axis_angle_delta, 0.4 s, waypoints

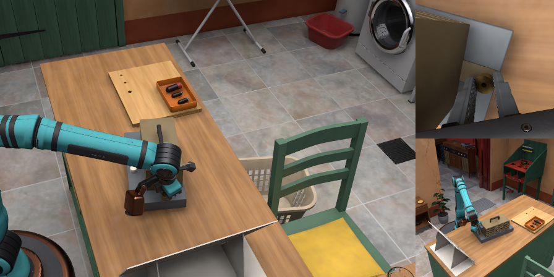R 578 -322 69, 12 21 -97, 2 -98 -21, 24. Base. Camera -6 -1228 1312, 47 57 -67, 80 -60 5

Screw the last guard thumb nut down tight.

position: 0.0 0.1 0.0; rotation: 0.16 0.23 -0.96 26.7; gripper: 1.8
base: 0.0 0.0 0.0
